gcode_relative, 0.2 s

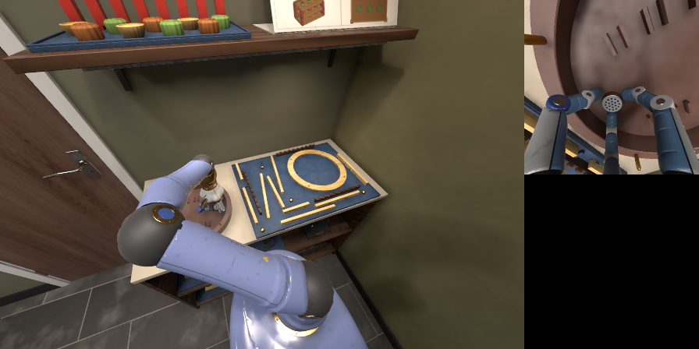R 480 169 873, 0 0 -100, 91 42 0, 37, tips 0 -25 146, 22 13 147, -24 14 146. Base. Camera 15 124 1529, 65 -23 -73, -33 -94 0

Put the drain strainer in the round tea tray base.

G91 G1 X0.0 Y0.0 Z0.0 A0.0 B0.0 C0.0 S41.2
M100 (middle) 1.9 -1.0 0.0
